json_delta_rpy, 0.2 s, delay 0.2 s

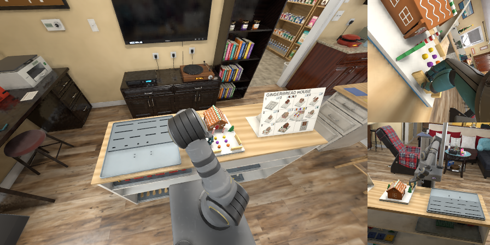R 387 -67 881, -24 -3 -97, 2 -100 3, 2, tips 12 31 104, 20 46 105, 5 46 105. Base. Camera 16 146 1554, 64 -11 -76, -17 -98 0

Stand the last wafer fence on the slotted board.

{"arm": {"position": {"x": 0.0, "y": 0.6, "z": 2.9}, "grip": 0.08, "thumb": {"thumb_x": 0.1, "thumb_y": -1.4, "thumb_z": 0.3}, "index": {"index_x": 0.1, "index_y": 1.2, "index_z": -0.1}, "middle": {"middle_x": 0.1, "middle_y": 1.5, "middle_z": 0.1}}}
